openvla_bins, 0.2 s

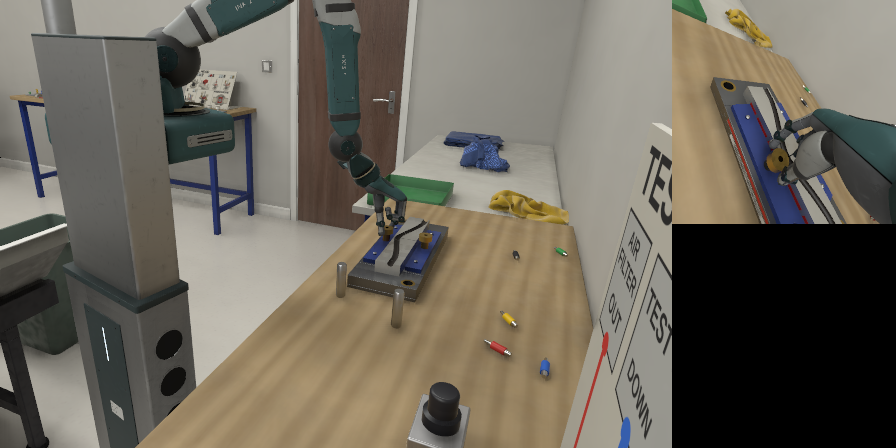R 125 8 1135, -3 93 36, 99 -1 13, 8, tips -3 30 125, 33 63 125, 6 45 70. Base. Camera 490, 4 -93 -36

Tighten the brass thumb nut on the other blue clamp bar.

128 128 128 128 128 128 0 134 134 127 124 122 126 128 128 128 128 128 128
